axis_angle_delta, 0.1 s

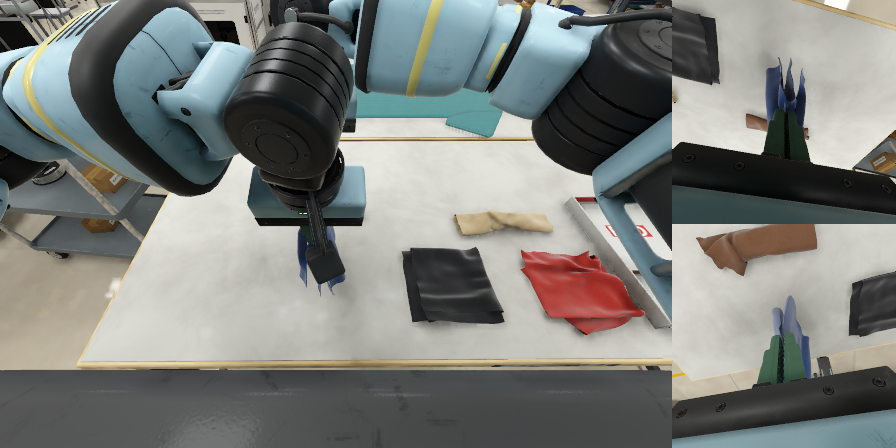R 514 29 1070, -8 0 -100, 0 -100 0, 4. L 371 28 1070, 21 0 -98, 0 100 0, 2. Base. Head 0 52. Camera 161 1 1361, 62 0 -79, 0 -100 0

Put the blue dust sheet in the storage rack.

right position: 0.0 -0.1 0.0; gripper: 0.0
left position: 0.0 -0.1 0.0; gripper: 0.0
base: 0.4 -3.0 0.0
head: -0.1 -0.1
